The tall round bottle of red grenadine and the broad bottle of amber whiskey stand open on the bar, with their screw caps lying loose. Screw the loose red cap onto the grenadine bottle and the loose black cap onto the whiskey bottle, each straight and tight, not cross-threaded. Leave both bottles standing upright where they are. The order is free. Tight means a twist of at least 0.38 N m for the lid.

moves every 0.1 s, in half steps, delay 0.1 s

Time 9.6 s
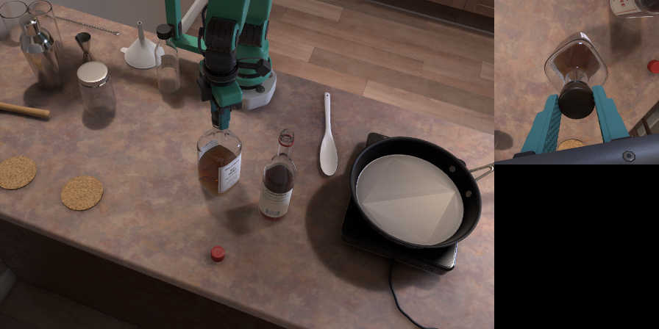C554 R499705425500600500532500405035

R500510500500622500500
R500508500500624500500
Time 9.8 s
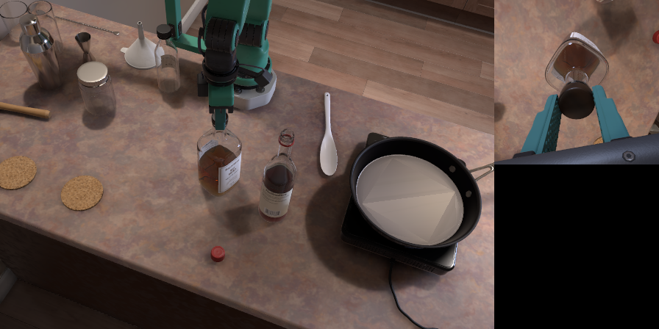C554 R499705425500600500497500400035

R500508500500624500500
R499508499500624500500
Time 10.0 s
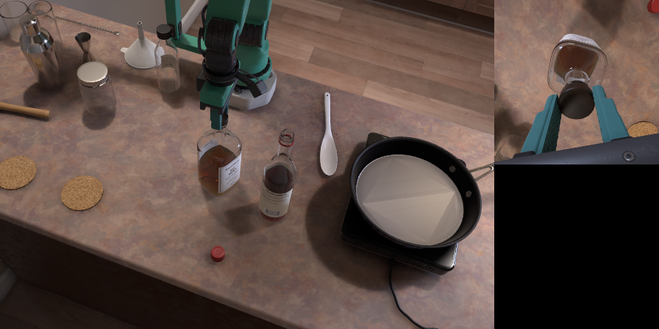C554 R499706425500600500462500407035

R499508499500622500500
R499508499500624500500
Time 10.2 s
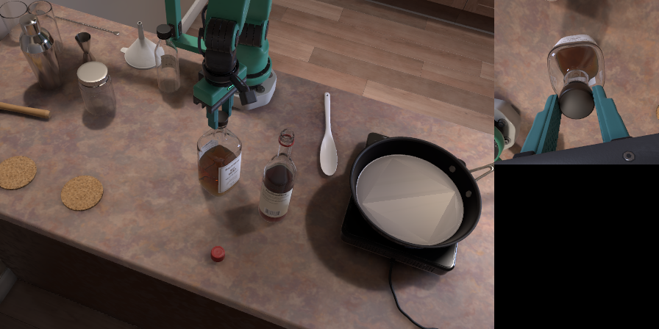C554 R499706425500600500432500427035

R500508500499624501500
R500508500499624501500
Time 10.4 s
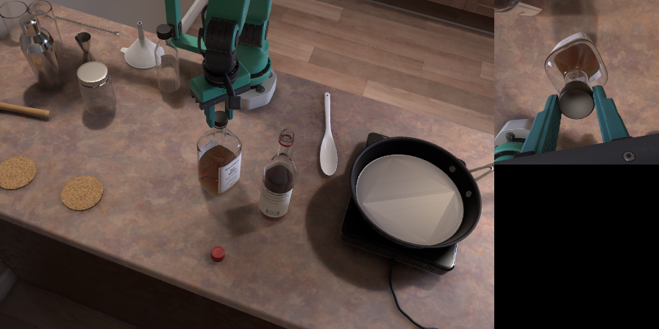C554 R499706425500600500411500455035

R500508500500622500500
R499508499500622500500
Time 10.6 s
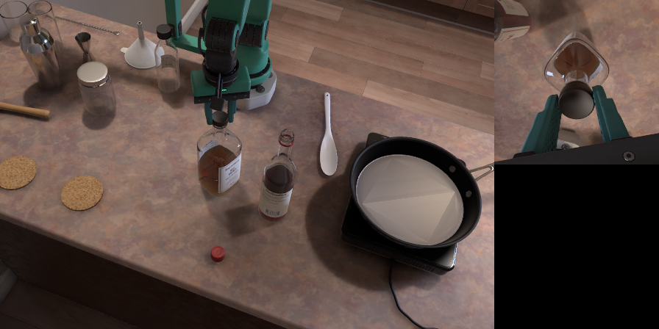C554 R499706425500600500401500490035

R499506499500624500500
R499506499500624500500
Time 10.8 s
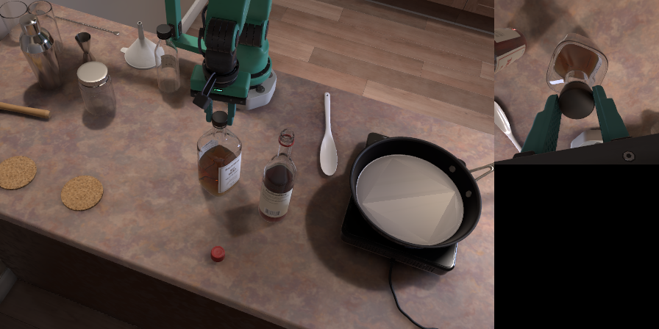C554 R499706425500600500403500525035

R500506500500624500500
R500506500500622500500
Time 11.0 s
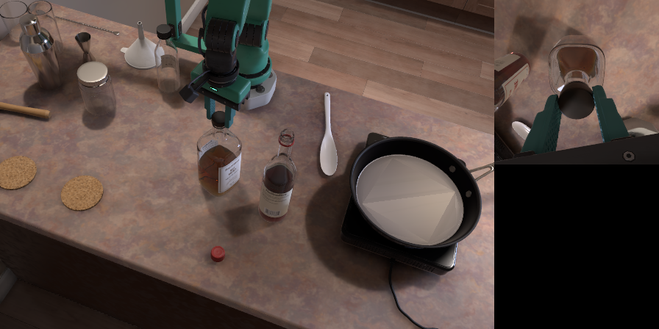C554 R499706425500600500418500558035

R500506500500622500500
R500506500500622500500
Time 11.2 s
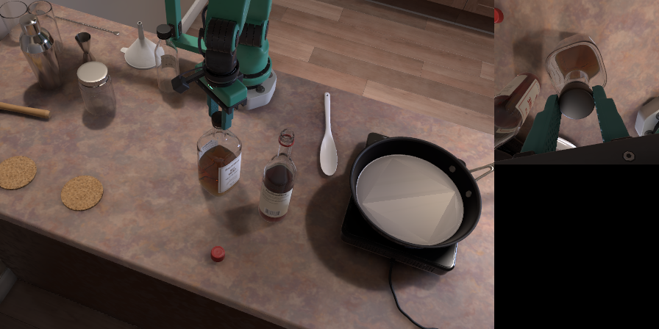C554 R499706425500600500444500583035

R499506501500624500500
R499510501500612500500
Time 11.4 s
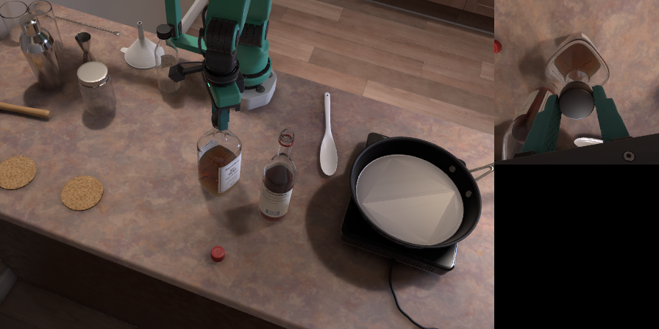C554 R499706425500600500476500597035

R499518501500594500500
R500522500501576499500
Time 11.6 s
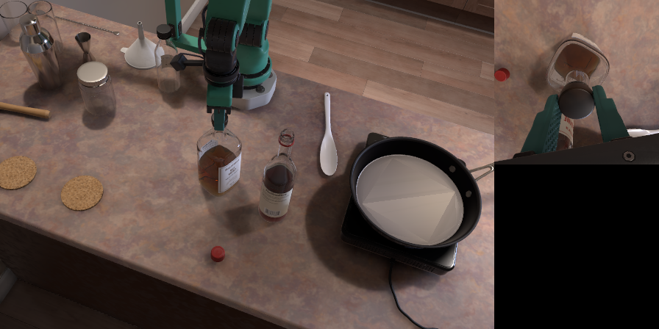C554 R499706425500600499510501599035

R500522500501568499500
R500522500501562499500
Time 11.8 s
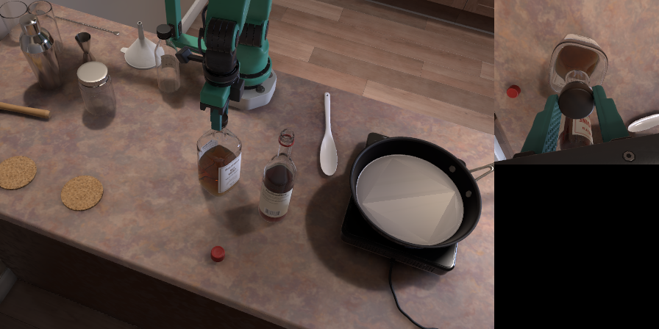C554 R499706425500600499533501594035

R500522503501558499500
R500522506501554499500
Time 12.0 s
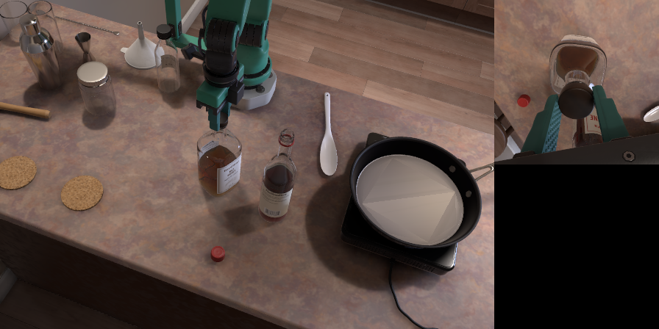C554 R499706424500600499550501587035

R500522506501550499500
R500522506501544499500
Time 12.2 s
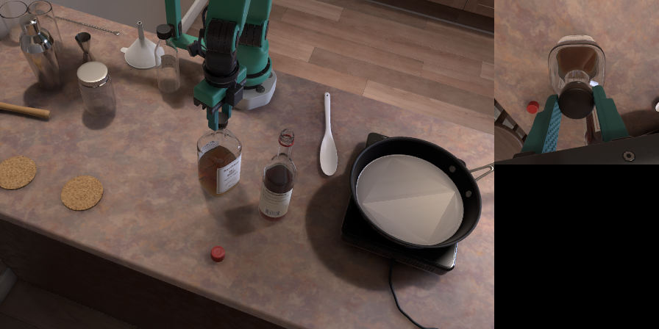C554 R499706424500600499563501578035

R501522504503538500500
R501522504503530500500
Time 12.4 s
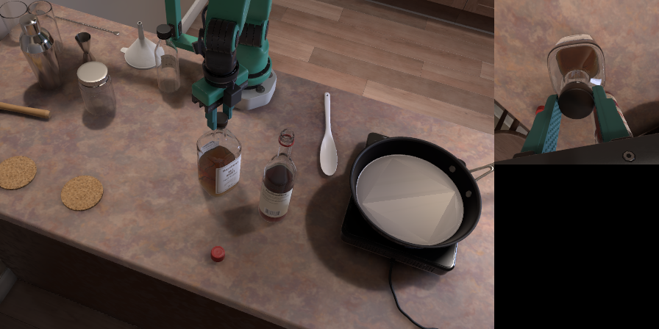C554 R498706424500600499572501569035

hold
hold
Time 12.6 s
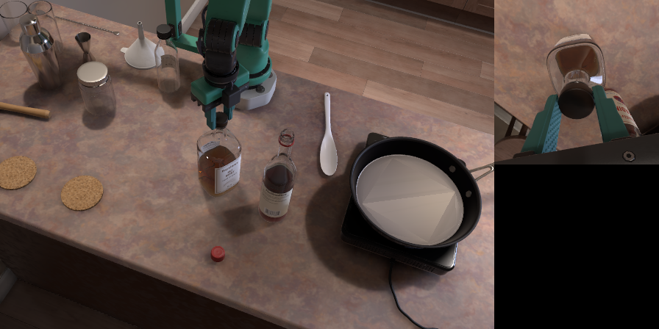C554 R499706424500600499578501563035

hold
hold
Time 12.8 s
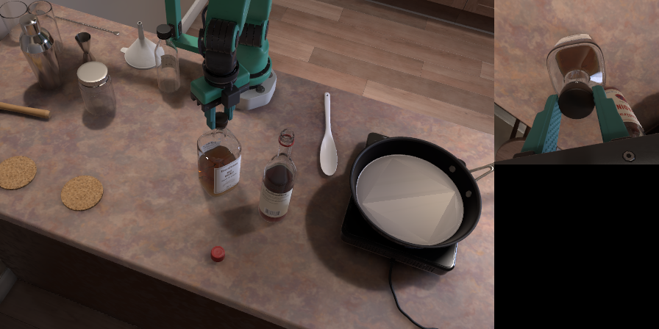C554 R499706424500600499580501560035

R500514503
R500506500
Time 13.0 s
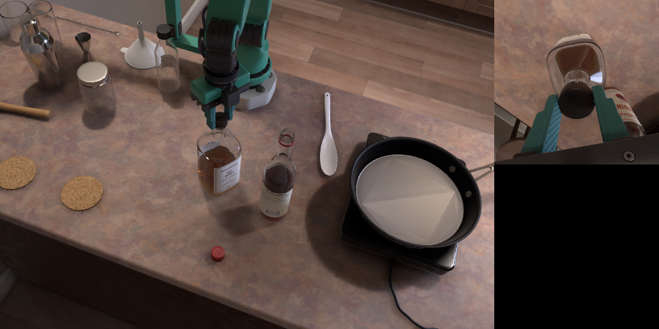C554 R499706424500600499580501560035

R500504500
R500502500501502499521
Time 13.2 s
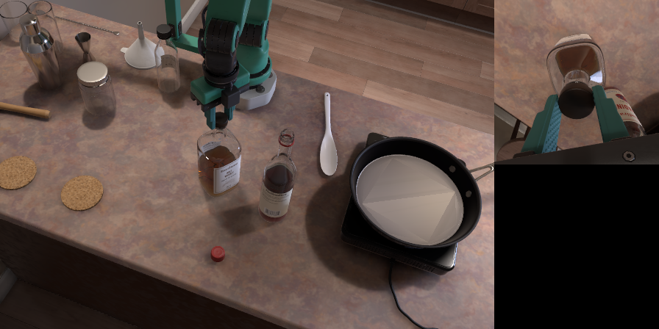C554 R499706424500600499580501560035

hold
hold
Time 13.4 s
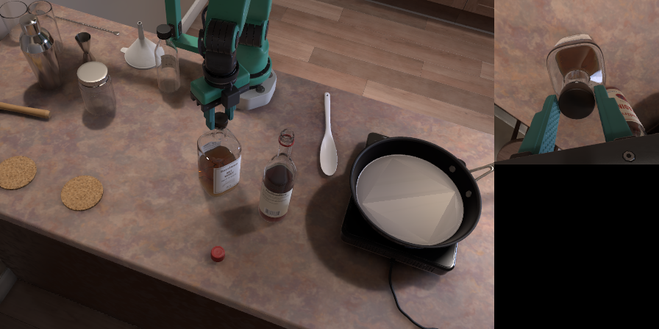C554 R499706424500600500580500559049

hold
R500496500500500500500
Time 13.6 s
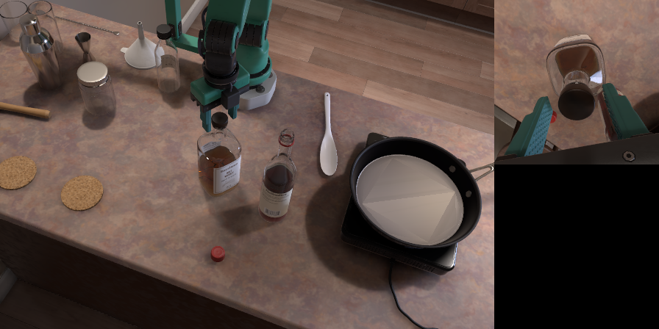C554 R499706424500600500581500559056

R500488500
R500478497500498500500
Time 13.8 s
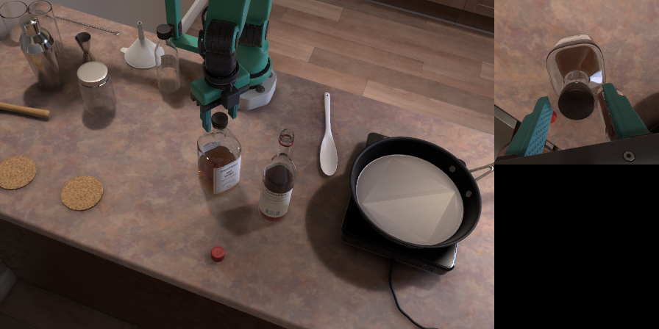C554 R499706424500600500581500559056

R501464480500488500500
R500460456500474500503
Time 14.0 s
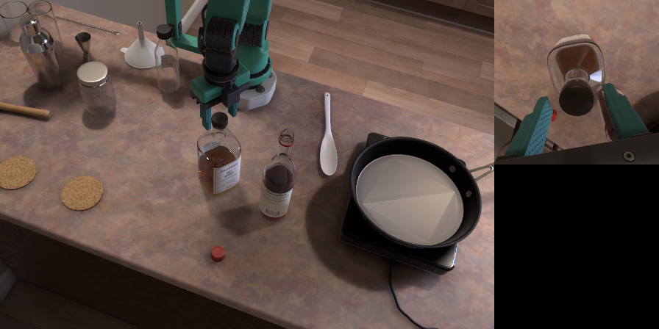C554 R499704424500600500580500560056

R501474419500446500500
R502498388500418500500
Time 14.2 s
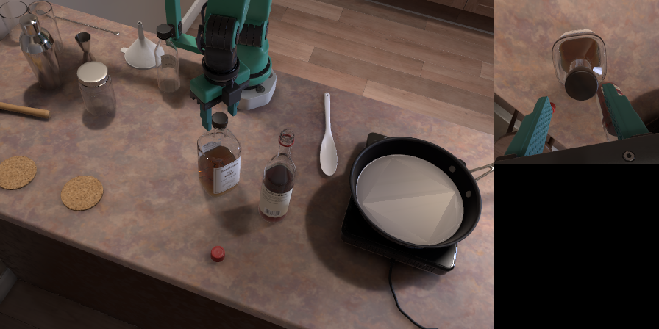C554 R499700420500600500575500567059

R502528371500394500500
R504550367500380500500
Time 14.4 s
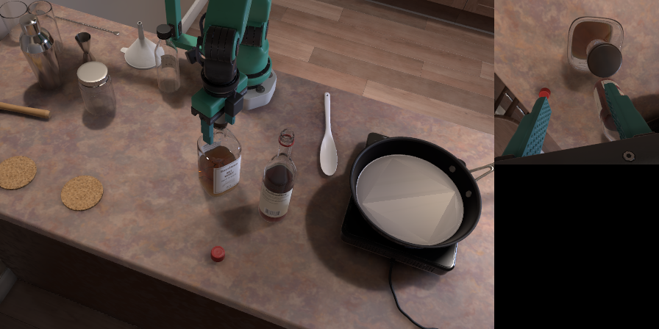C554 R499700410500600500555500583059

R503572373500374500500
R502586380500372500500
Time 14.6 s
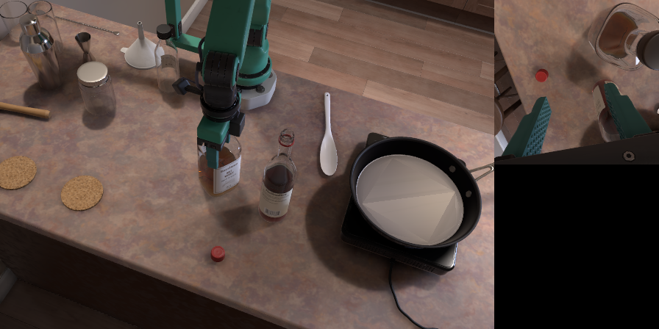C554 R499705399500600500523500597059

R501602394499374499500
R502612410497376500500
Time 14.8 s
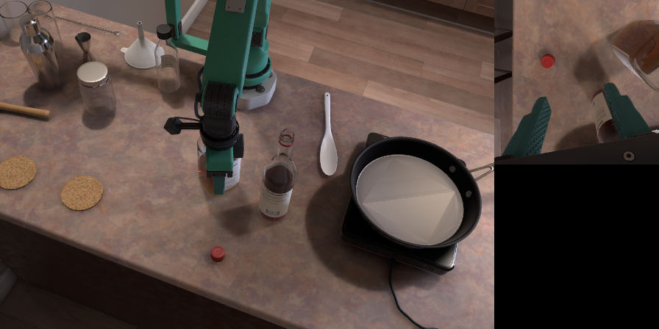C554 R499712388500600501485499599059

R501620428497378500500
R502624443497378500500
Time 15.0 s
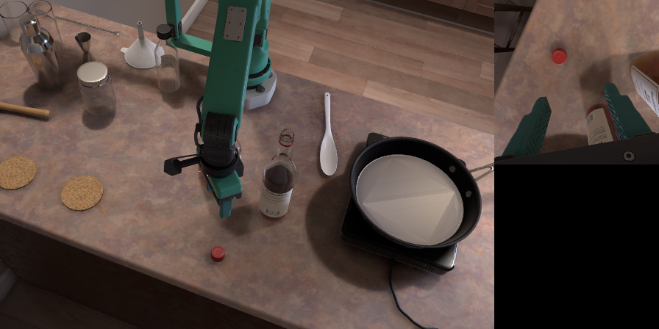C554 R499722381500600501451500587059

R500620462500380500500
R501608475500384500500
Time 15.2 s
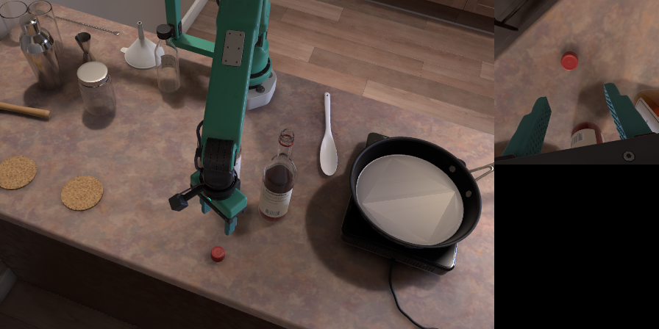C554 R499733376500600500423500564059

R499582487500404500500
R500556494497430500500
